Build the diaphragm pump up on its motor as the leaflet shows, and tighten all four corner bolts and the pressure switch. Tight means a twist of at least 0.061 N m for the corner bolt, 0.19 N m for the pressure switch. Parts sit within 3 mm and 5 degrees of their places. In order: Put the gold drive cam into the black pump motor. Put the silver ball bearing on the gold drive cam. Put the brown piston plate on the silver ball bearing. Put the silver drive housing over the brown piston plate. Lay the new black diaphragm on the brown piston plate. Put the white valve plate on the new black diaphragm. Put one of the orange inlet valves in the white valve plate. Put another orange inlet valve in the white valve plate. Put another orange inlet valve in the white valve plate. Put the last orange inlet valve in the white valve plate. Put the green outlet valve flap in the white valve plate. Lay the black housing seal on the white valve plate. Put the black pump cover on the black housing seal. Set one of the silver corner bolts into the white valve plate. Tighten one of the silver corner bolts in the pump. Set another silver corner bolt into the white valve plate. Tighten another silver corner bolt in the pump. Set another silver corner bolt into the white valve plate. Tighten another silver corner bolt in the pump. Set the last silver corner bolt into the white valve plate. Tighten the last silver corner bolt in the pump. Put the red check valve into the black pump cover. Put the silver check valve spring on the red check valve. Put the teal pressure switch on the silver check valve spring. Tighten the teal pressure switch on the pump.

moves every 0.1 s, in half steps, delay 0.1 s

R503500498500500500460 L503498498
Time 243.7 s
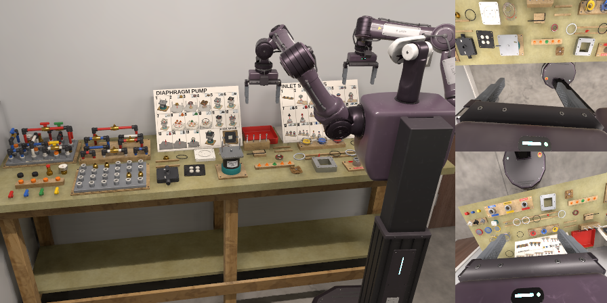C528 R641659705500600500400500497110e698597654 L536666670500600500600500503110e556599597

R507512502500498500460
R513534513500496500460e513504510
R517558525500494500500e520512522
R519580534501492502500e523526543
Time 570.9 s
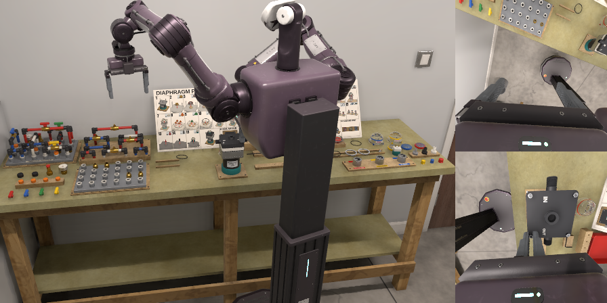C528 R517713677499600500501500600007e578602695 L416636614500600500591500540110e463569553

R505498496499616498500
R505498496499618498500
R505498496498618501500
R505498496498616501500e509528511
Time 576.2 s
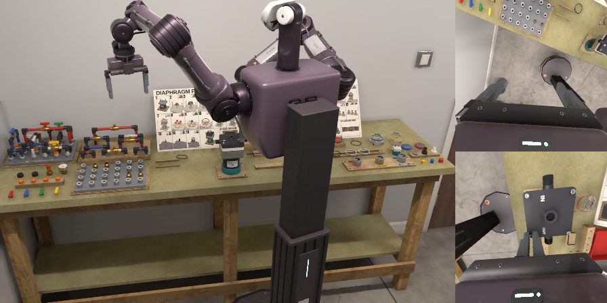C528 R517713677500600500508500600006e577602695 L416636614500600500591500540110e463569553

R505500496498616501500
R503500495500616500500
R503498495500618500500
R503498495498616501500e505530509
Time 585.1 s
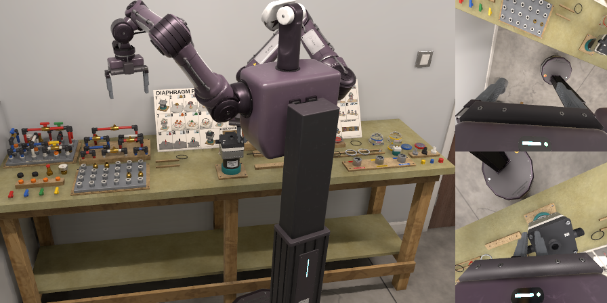C528 R518714677500600500400500496007e569587682 L417636614500600500591500540110e463569553

R503498498500480500500
hold
hold
hold
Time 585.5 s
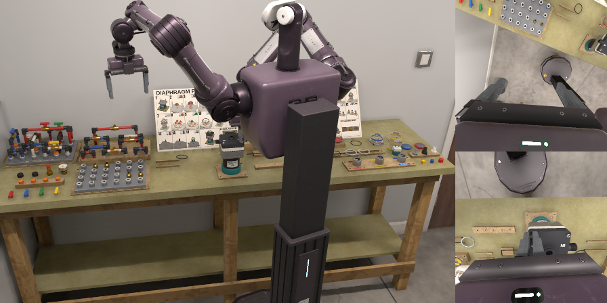C528 R518714677500600500402500478006e568587682 L417636614500600500591500540110e463569553

hold
R502498499500550500500
R502498499500600500500
R502498499500616503500
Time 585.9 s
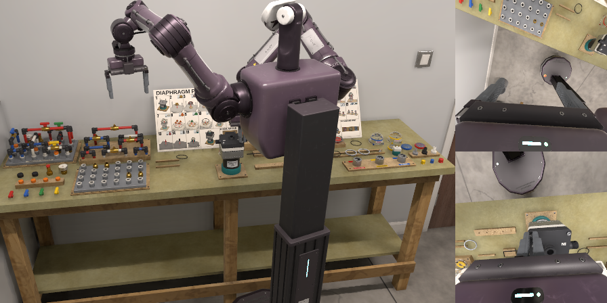C528 R517714677500600500400500504006e570590685 L417636614500600500591500540110e463569553

R503498498500616503500
R503498498498616501500
R503498498500618500500
R503498498500618500500
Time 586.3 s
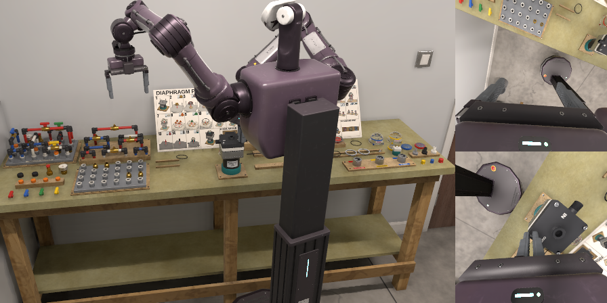C528 R517714677499600500441500581006e575597691 L417636614500600500591500540110e463569553

R505498496498616501500e512530519
R505498496498616501500
R505498496498616501500
R505498496498618501500
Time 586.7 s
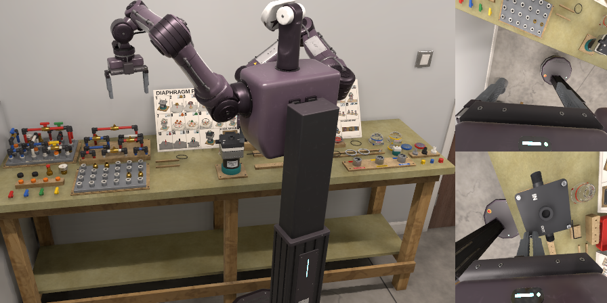C528 R517714677499600501526500596006e578604695 L417636614500600500591500540110e463569553

R505498496497618500500e507528512
R503498495497616500500
R503498495499616498500
R503498495500616500500
